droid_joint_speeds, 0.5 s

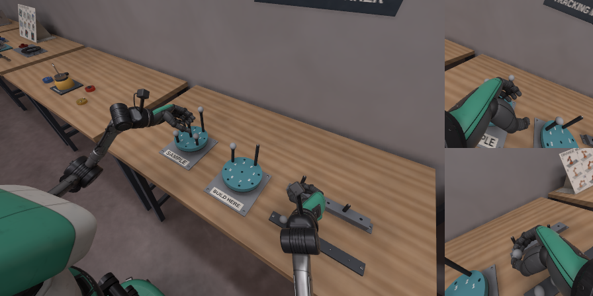R joints 101 78 -73 106 -117 44 -82, 673 -316 115, 53 61 -59, 76 -65 0, 18, tips 15 31 124, 24 62 125, 7 64 125, -10 43 56, -22 42 51. L joints 81 31 -30 109 39 -85 94, 657 93 199, 42 -69 -58, -85 -52 1, 52, tips 15 -14 125, 21 -80 126, 4 -81 125, -12 -81 122, -27 -83 109. Torso joints 112. Base. Camera 273 -346 652, 56 43 -71, 59 -81 -3

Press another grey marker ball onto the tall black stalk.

[0.16, -0.64, 0.09, -0.18, -0.31, 0.47, 0.35, 0.97, 0.000, 0.000, 0.000, 0.000, 0.000, 0.000, 0.000, 0.000, 0.000, 0.000, 0.000, 0.000, 0.000, 0.000, 0.000, 0.00, 0.00, 0.00, 0.00, 0.00, 0.00, 0.00, 0.46, 0.000, 0.000, 0.000, 0.000, 0.000, 0.000, 0.000, 0.000, 0.000, 0.000, 0.000, 0.000, 0.000, 0.000, 0.000, 0.000, 0.000, 0.000, 0.000]
